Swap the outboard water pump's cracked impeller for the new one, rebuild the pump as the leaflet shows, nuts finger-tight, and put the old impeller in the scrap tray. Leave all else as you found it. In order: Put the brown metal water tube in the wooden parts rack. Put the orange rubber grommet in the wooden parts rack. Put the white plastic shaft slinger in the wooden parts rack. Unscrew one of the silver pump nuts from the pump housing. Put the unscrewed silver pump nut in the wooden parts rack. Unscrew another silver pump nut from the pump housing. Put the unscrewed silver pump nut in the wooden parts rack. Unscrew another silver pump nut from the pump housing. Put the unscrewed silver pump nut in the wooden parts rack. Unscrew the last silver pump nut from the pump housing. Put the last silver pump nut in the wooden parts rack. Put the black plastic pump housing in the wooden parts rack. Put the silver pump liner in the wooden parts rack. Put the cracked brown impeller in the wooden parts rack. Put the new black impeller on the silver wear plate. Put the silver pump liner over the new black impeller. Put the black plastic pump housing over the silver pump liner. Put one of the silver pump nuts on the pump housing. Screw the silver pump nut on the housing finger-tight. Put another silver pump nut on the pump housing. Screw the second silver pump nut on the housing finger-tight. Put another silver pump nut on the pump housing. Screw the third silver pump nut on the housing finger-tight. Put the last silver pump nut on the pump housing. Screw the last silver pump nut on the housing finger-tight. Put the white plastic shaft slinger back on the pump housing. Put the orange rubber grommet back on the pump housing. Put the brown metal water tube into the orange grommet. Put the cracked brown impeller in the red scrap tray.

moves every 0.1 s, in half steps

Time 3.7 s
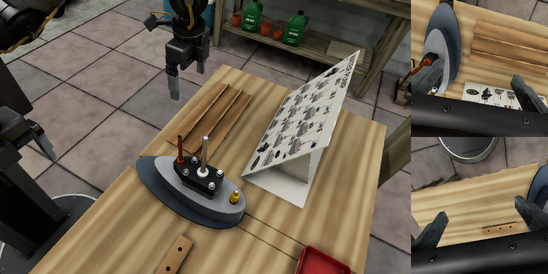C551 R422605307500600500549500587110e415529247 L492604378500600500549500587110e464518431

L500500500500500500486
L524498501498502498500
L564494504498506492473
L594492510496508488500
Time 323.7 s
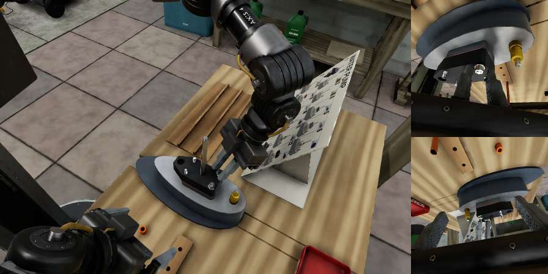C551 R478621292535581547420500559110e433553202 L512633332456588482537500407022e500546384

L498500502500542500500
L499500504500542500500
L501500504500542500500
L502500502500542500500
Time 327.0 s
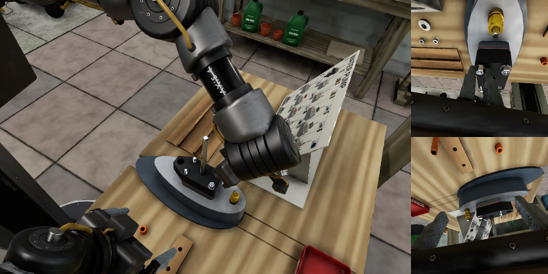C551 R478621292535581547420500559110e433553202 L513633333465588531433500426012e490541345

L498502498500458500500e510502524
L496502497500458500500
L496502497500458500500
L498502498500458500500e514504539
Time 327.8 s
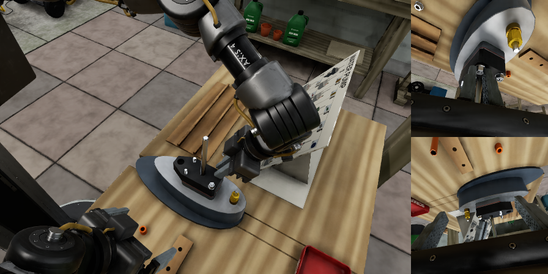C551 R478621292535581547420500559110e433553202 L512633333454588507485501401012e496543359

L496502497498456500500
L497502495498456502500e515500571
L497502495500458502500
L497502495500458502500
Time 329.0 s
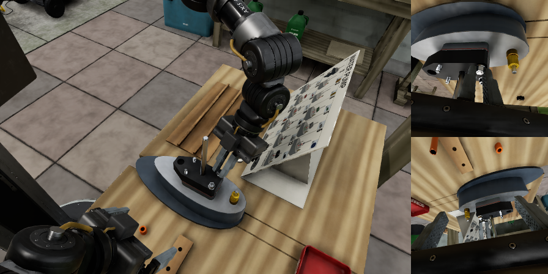C551 R478621292535581547420500559110e433553202 L513633332466589468569500427012e499551399

L499500494498458500500
L499500494498458502500
L499500494498468502500
L499500494498484500500
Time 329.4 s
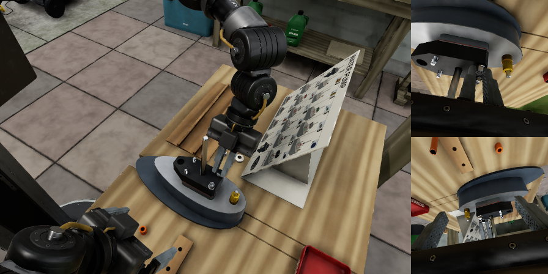C551 R478621292535581547420500559110e433553201 L513633332476588460586500449012e497555409

hold
L499500494500500500500
hold
L499500496498500500514
L499500496498500500510
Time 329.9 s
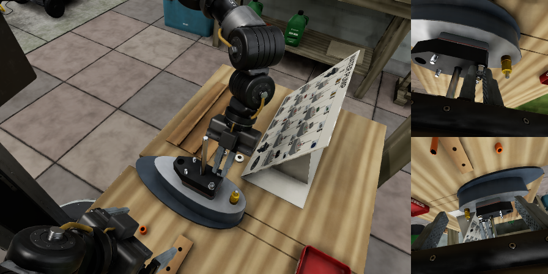C551 R478621292535581547420500559110e433553202 L513632332477588459587500451012e497555410

hold
hold
L500500498500504500500
L500500500500518500500
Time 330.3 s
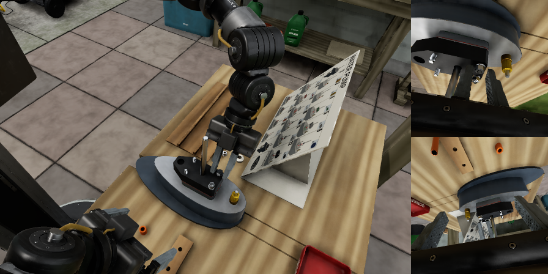C551 R478621292535581547420500559110e433553201 L513633331477588459587500451022e497555410

L500500502500532500500
L498500502500540500500
L498500500500542500500
L498500502502542500500
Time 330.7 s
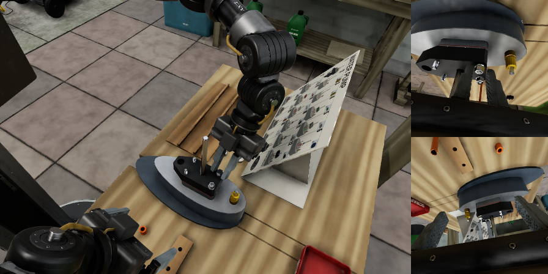C551 R478621292535581547420500559110e433553202 L513633331467588466572500430022e499553402

L498500502500544500500
L498500502500542500500
L498500502500542500500
L500500502500542500500e502466432
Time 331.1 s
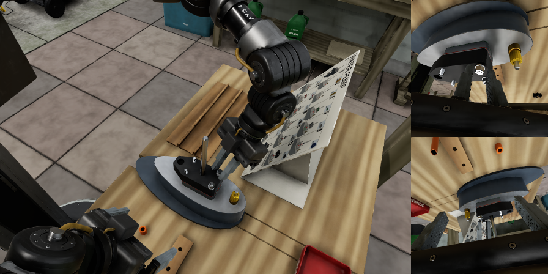C551 R478621292535581547420500559110e433553202 L512633332459588477548500412022e500549389

L500500502502542500500
L500498502502542498500
L500498500500542498500
L500500502500542500500
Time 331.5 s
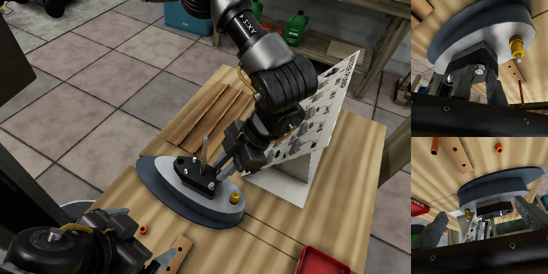C551 R478621292535581547420500559110e433553202 L512633332454588490520500402022e499543375

L500500502500542500500
L500500502500542500500
L500500500500542500500
L498500500502542500500
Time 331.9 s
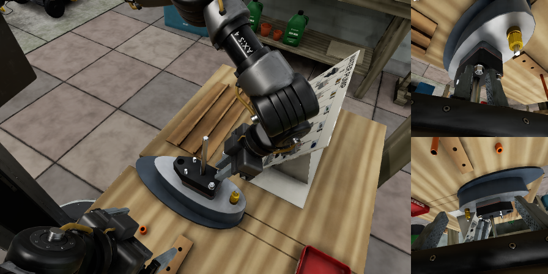C551 R478621292535581547420500559110e433553202 L512633332453588504490499400022e497541362

L498500502502542498500
L500500502500542498500
L501500504500542500500
L501500504500542500500e484506459
